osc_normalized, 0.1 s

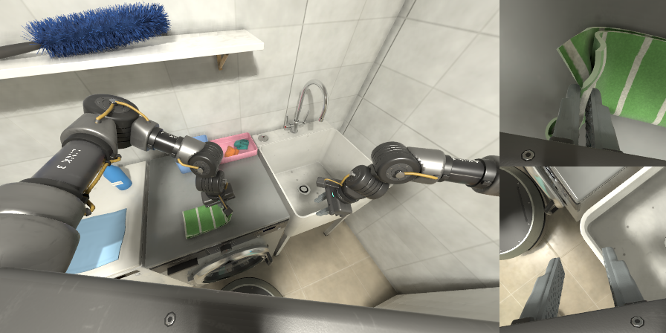R 432 -225 436, 10 28 -95, 99 0 11, 40. L 439 144 380, 13 -4 -99, -41 91 -9, 8. Base. Head 5 50. Camera 127 7 1005, 64 6 -77, 9 -100 0

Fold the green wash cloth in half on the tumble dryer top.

[0.000, 0.000, 0.000, 0.000, 0.000, 0.000, 0.27, -0.022, 0.044, 0.023, -0.046, -0.012, 0.000, 0.89, 0.000, 0.000, 0.000, 0.000, 0.000]
